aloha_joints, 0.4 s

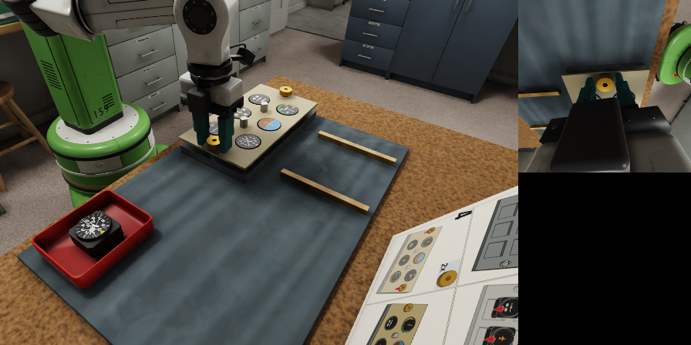R joints 86 58 -91 110 59 -99 109, 732 -279 67, 0 0 -100, -100 -5 0, 39. Torso joints 474. Camera 1037 -670 421, -35 66 -66, 87 50 4
[1.493, 1.013, -1.594, 1.912, 1.031, -1.732, 1.903, 0.41, 0.474]

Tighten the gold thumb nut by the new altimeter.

[1.494, 1.010, -1.598, 1.912, 1.028, -1.730, 1.902, 0.41, 0.474]
